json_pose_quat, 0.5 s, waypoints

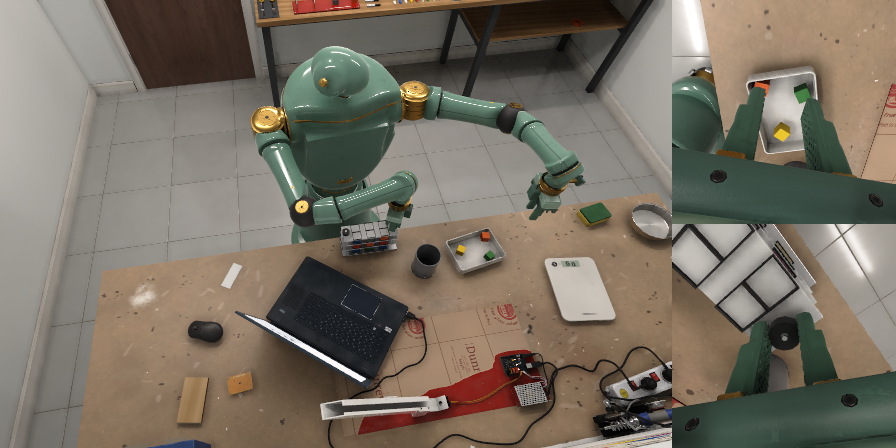R 435 88 881, 0 -1 -100, -85 52 -1, 23. L 553 483 980, 0 0 -100, 95 -30 0, 31. Base. Camera 1082 -277 2036, -51 13 -85, 25 97 0
{"right": {"position": [0.435, 0.088, 0.881], "rotation": [0.001, 0.489, -0.872, 0.003], "gripper": 0.023}, "left": {"position": [0.553, 0.483, 0.980], "rotation": [0.000, -0.805, -0.593, 0.001], "gripper": 0.031}, "base": [0.000, 0.000, 0.000]}

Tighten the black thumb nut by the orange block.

{"right": {"position": [0.436, 0.088, 0.880], "rotation": [0.000, 0.489, -0.872, -0.001], "gripper": 0.034}, "left": {"position": [0.553, 0.484, 0.980]}}
